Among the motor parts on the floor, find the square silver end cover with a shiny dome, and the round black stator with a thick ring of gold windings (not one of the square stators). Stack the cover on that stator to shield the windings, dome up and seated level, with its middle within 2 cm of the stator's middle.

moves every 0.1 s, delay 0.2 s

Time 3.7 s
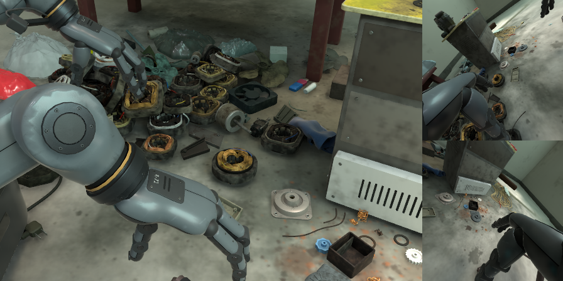C536 R492600334501600499600499500096t517487622i529606624m506607625r482607621e393570287 L452598425500600502400500499096t517513622i529394623m506393625r482393621e343543455

hold
R500499500 L500502500
Re501505500 L500505500e500505500
R500500500e502510500 L500509500e500510500
R500501500e502511501 L500509500e500510501
Re502506501 L500505500e500506500
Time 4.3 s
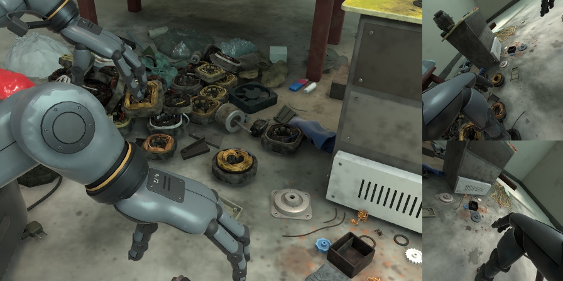C536 R492600334501600499600499501096t517487622i529606624m506607625r482607621e393571287 L452599425500600502400500499096t517513622i529394623m506393625r482393621e343544455

hold
hold
hold
hold
L513500496t500499500i500501500r500503500
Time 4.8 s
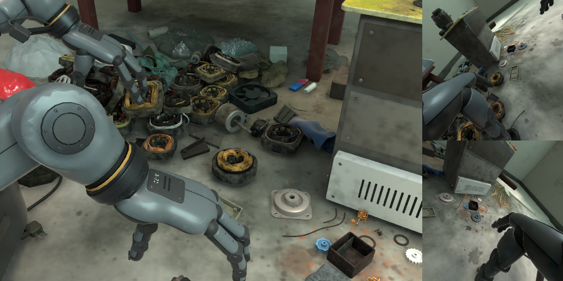C536 R492600334501600499600499500096t517487622i529606624m506607625r482607621e394574287 L452601425500600502400500499096t517513622i529394623m506393625r482393621e343547455

L526500491t500490503i500506502m500503501
L537501488t500499500i500501500m500502500
L544501488500499500500t500500501i500501500m500502500
L549501488i500499500
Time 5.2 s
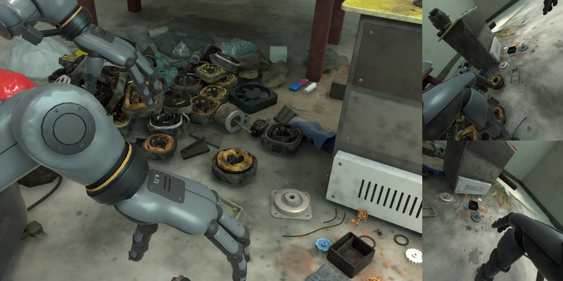C536 R492600334501600499600499500096t517487622i529606624m506607625r482607621e394574287 L459601422500600502400500499095t517508623i529397625m506395625r482396621e349551455

L550502487500499499500m500501500
L549504485
L548505483
L548508484
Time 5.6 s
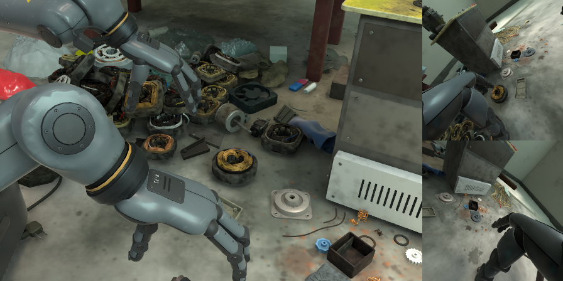C536 R492600334501600499600499500096t517487622i529606624m506607625r482607621e394574287 L477602418500600502400500498096t517509623i529396624m506396625r482396621e370560453

L548510486500499499500
L549512487
L548513487
L546518486
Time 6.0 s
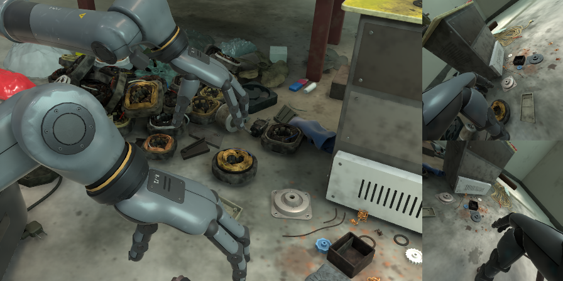C536 R492600334501600499600499500096t517487622i529606624m506607625r482607621e394574287 L501606410500600502400500497096t517510623i529397624m506396625r482396621e391564446

L544524487500499498500
L541530488
L537532489
L530532491500499499500
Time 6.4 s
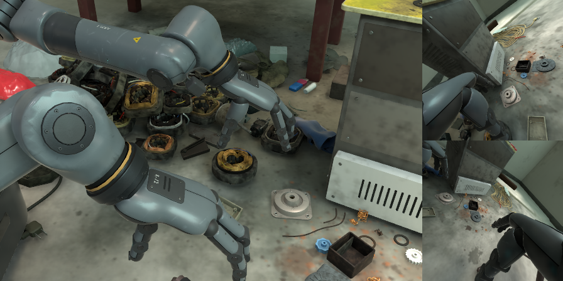C536 R492600334501600499600499500096t517487622i529606624m506607625r482607621e394574287 L521615404500600502400500496096t517510623i529397624m506396625r482396621e410564435

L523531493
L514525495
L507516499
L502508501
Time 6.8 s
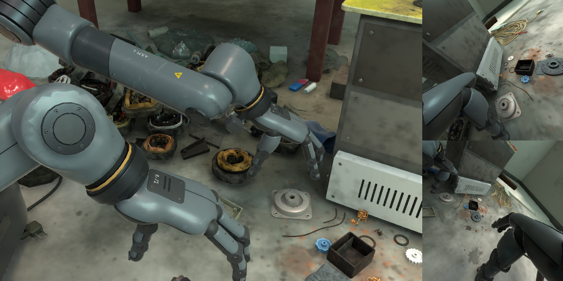C536 R492600334501600499600499500096t517487622i529606624m506607625r482607621e394574287 L533628400500600502400500495096t517510623i529397624m506396625r482396621e423560423

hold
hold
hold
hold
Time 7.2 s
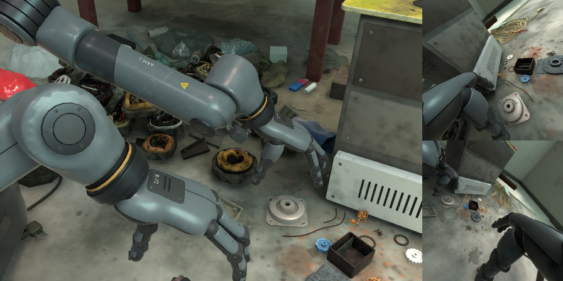C536 R492600334501600499600499501096t517487622i529606624m506607625r482607621e394574287 L534631400501600502400501495096t517510623i529397624m506396625r482396621e425559420

L500499490500502500500t500495501i500503501m500502500r500503500
L499499482500503500500t500493501i499506501m500504500r500505500
L499500482500503500500t500494500i500505500m500504500r500505500
L498501489500502500500t500496500m500504500r500505500
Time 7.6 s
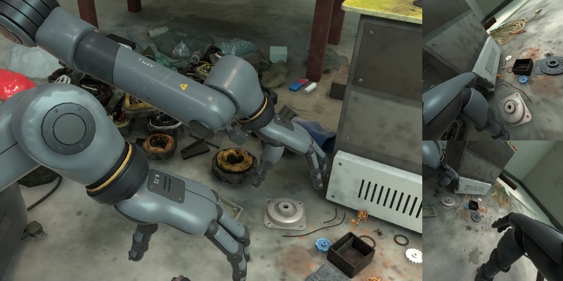C536 R492600334501600499600499501096t517487622i529606623m506607625r482607621e394574287 L534631397501600502400501497092t517507624i529398625m506397625r482398621e425559420

L499500494i500502499m500505500r500504500
Li500499500m500500499r500503500
L500500500t500492501i500504501m500501500
Lt499500500i500502500m500502500
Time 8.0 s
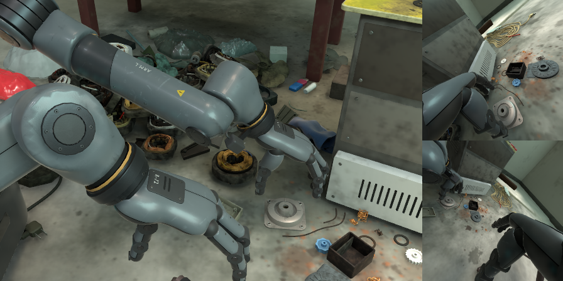C536 R492600334501600499600499500096t517487622i529606624m506607625r482607621e393574287 L534631393501600502400501499081t517502624i528404625m506403625r483404621e425559418

L500502501t500495500i500504500
L502512501t500489500i500507500m500505500
L505522501t500503500i500499500m500501500
L504527502t500507499
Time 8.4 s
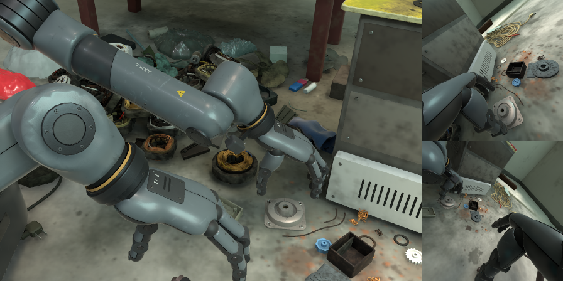C536 R492600334501600499600499500096t517487622i529606624m506607625r482607621e393574287 L534632394501600502400501499074t517497624i528407625m506405625r483405621e426559418

L502526502m500498500
L500520501
L499512500
hold
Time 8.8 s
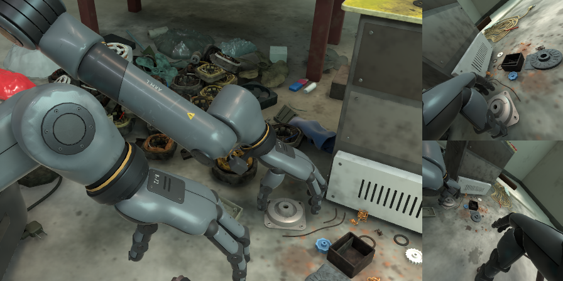C536 R492600334501600499600499500096t517487622i529606623m506607625r482607621e394574287 L535643394501600502400501499079t517501623i528406625m506405625r483405621e431555409

L500501500
hold
hold
Lt500496500i500501500m500503500r500503500
L500499500t500493500i500504500m500505500r500505500
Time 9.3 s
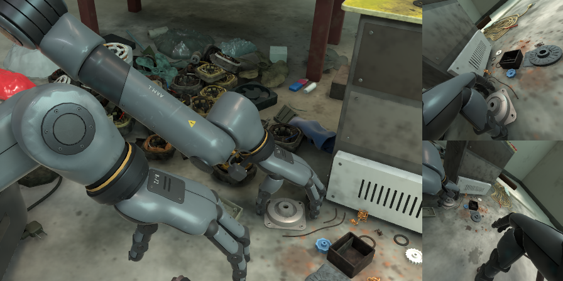C536 R492600334501600499600499500096t517487622i529606624m506607625r482607621e394574287 L535645394501600502400501499079t517501623i528406625m506405625r483405621e433554405

Lm500505500r500505500
Lt500499500i500504500m500505500r500505500
Li500504500m500505500r500505500
Lm500505500r500505500
Li500504500m500505500r500505500
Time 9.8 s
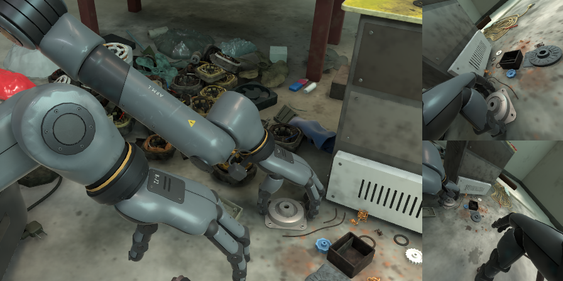C536 R492600334501600499600499500096t517487622i529606624m506607625r482607621e394574287 L535645394501600502400501499070t517496623i528409625m506410625r484410621e433554406

Li500504500m500505500r500505500
Li500504500m500505500r500505500
Li500504500m500499500r500505500
Li500504500r500505500
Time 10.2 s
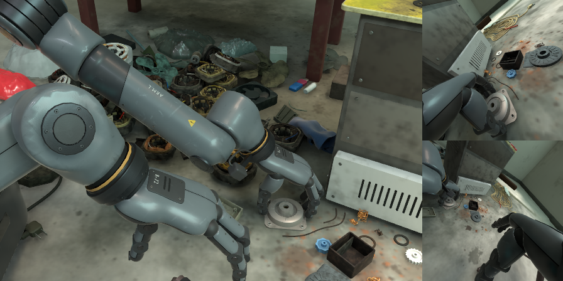C536 R492600334501600499600499500096t517487622i529606623m506607625r482607621e394574287 L535645394501600502400501499065t517497623i527415625m506416625r484417621e433554406

Li500504500r500505500
Li500505500r500505500
Lt500493501i500502500m500502500r500499500
Lt501482500i500507499m500505499
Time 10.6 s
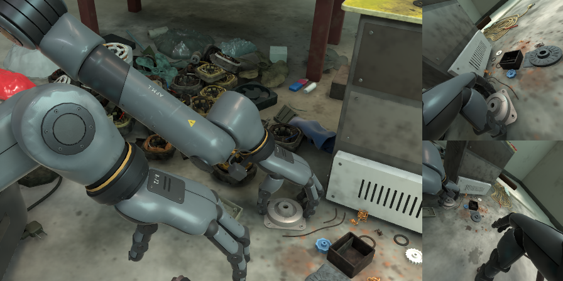C536 R492600334501600499600499500096t517487622i529606624m506607625r482607621e393574287 L535645394501600502400501499064t517498623i527418625m506415625r485423621e433554406

Lt501473498i499512498m500507499
Lt502471497i499515498m500508499
Lt502471497i499516498m500510499r500501500
L500499500m500511498
L499491501t503472497
L498481503r500501500
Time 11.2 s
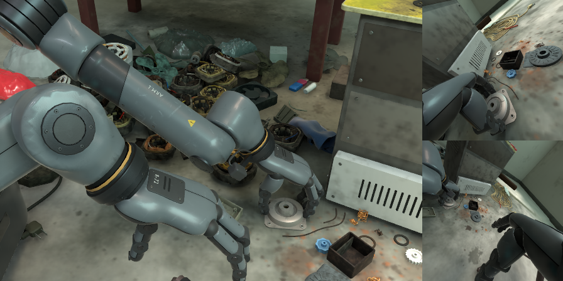C536 R492600334501600499600499500096t517487622i529606624m506607625r482607621e393574287 L535645394501600502400501499060t516494624i527419625m506415625r485422621e433554406

L495471507e481513536
L491465512
L485466519
L481469525
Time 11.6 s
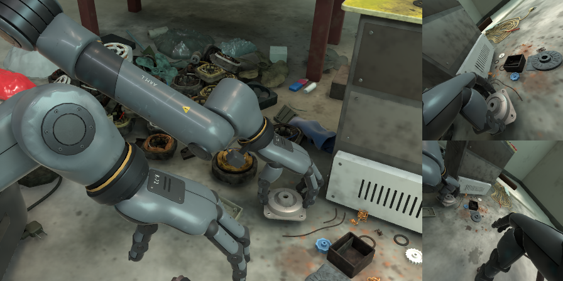C536 R492601334501600499600499500096t517487622i529606624m506607625r482607621e393574287 L534637396502600502400502499060t516494624i527419625m506415625r485424621e427558416

L476479530
L473488533
L472499535
L474505535
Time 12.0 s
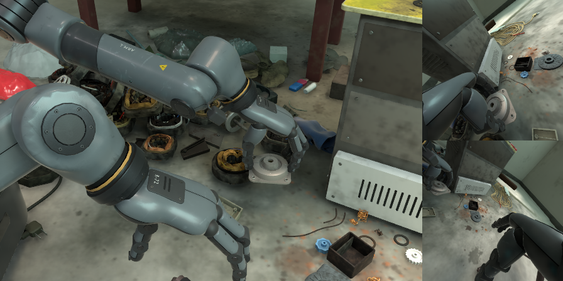C536 R492600334501600500600499501096t517487622i529606624m506607625r482607621e394574287 L526625406502600502400502499060t516494624i527419625m506415625r485424621e416562432

L479511529
L484514522
L490513514
L494509507
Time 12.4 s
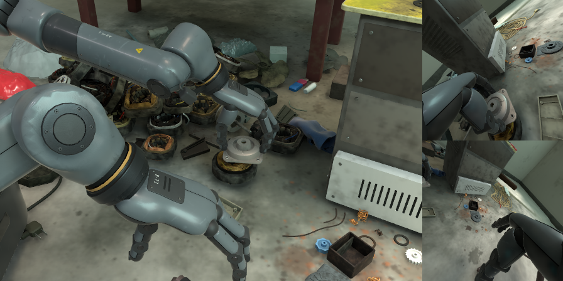C536 R492600334501600499600499501096t517487622i529606624m506607625r482607621e394574287 L515626420502600502400502499060t516494624i527419625m506415625r485424621e404563442

L497505502
Lt504473497
hold
L500499500
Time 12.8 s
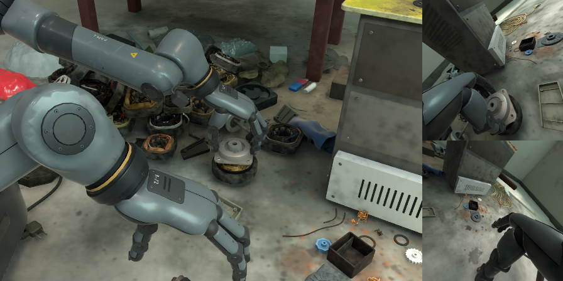C536 R492600334501600499600499500096t517487622i529606624m506607625r482607621e394574287 L512630424501600502400501499060t516494624i527419625m506415625r485424621e401563443

hold
L500502501
L500505501
L500506501
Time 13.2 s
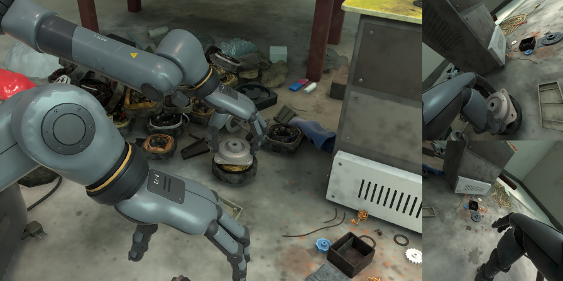C536 R492600334501600499600499500096t517487622i529606624m506607625r482607621e394574287 L512630424501600502400501499060t517493624i527419625m506415625r485424621e401563443

L501505501
L501505501
L500505501
L500505500
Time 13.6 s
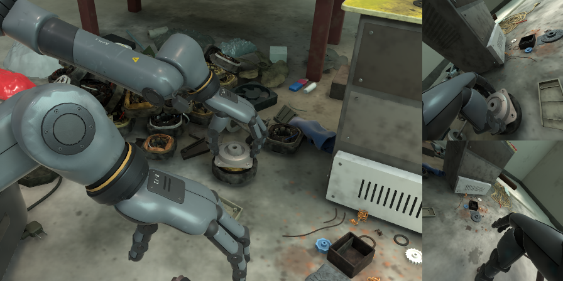C536 R492600334501600499600499500096t517487622i529606624m506607625r482607621e394574287 L512633425501600502400501499060t517493624i527419625m506415625r485424621e402564442

L500505500
L500500500
L499499500
hold
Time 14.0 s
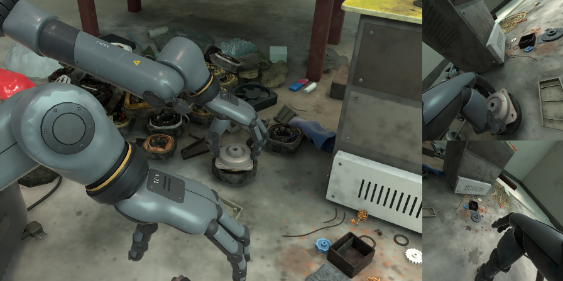C536 R492600334501600499600499501096t517487622i529606624m506607625r482607621e394574287 L512634425502600502400502499060t517494624i527419625m506415625r485424621e402564441

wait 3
L500500500t502479499i499513499m500508499
Lt501493500i500504500m500503500
Lt500501500i500499500m500499500r500499500
Lt500501500i500499500r500498500
Lt500502500i500499500m500497500r500497500
Lt500502500i500498500m500497500r500497500
Lt500505500i501493500m500494500r499493500
Lt500508500i501488500m500492500r499485500
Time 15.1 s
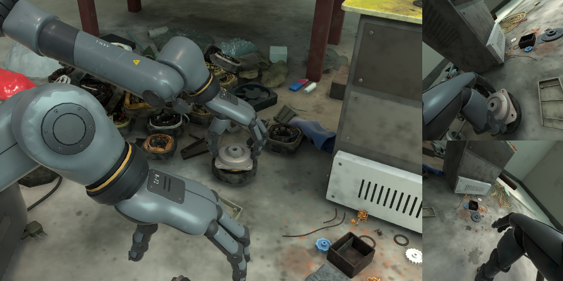C536 R492600334501600499600499500096t517487622i529606624m506607625r482607621e394574287 L512634425501600502400501499065t517496624i527417625m506413625r485422621e402564442

Lt500505500r499486500
Lt500501500r499491500
L500498500i500499500
L499488500
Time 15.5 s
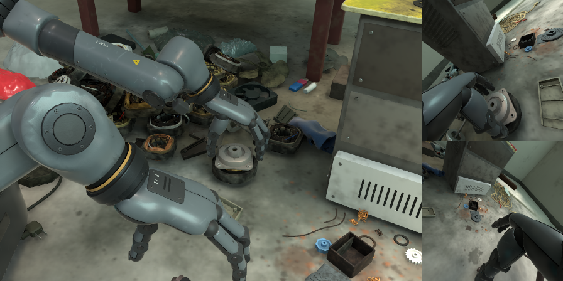C536 R492600334501600499600499500096t517487622i529606624m506607625r482607621e394574287 L512634425501600502400501499081t517503624i528405625m506405625r483407621e402564442

L497476501
L494467500
L489463499
L482461498
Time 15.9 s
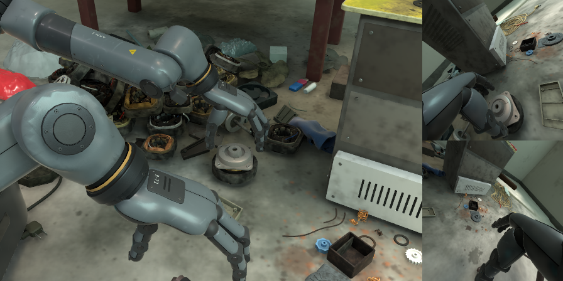C536 R492600334501600499600499500096t517487622i529606624m506607625r482607621e394574287 L511627425502600502400502499081t517502624i528405625m506405625r483405621e400563444

L476464497
L471468497
L469473496
L473481496
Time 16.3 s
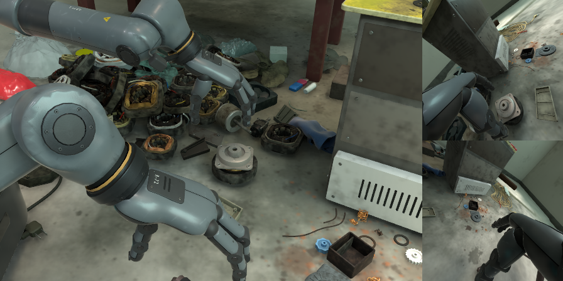C536 R492600334501600499600499500096t517487622i529606624m506607625r482607621e394574287 L504613424502600502400502499081t517502624i528405625m506405625r483405621e393561450

L479489496
L488495498
hold
hold
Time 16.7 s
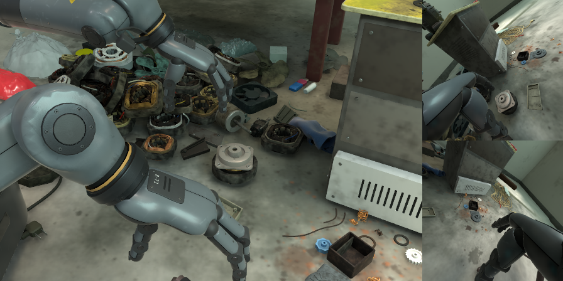C536 R492600334501600499600499501096t517487622i529606624m506607625r482607621e394574287 L493604422502600502400502499081t517502624i528405625m506405625r483405621e383560454

hold
hold
hold
hold
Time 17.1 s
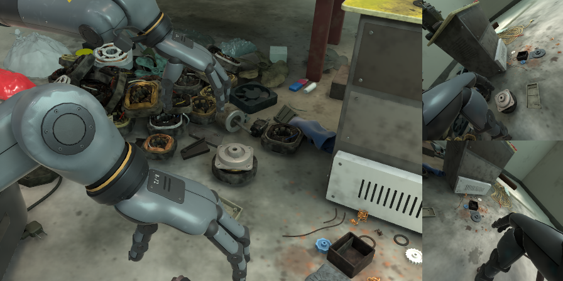C536 R492600334501600499600499500096t517487622i529606624m506607625r482607621e394574287 L492604422501600502400501499081t517502624i528405625m506405625r483405621e382560454

hold
hold
hold
hold
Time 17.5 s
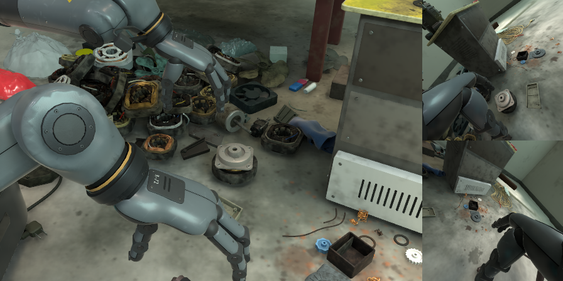C536 R492600334501600499600499500096t517487622i529606624m506607625r482607621e394574287 L492604422501600502400501499081t517502624i528405625m506405625r483405621e382560454

done
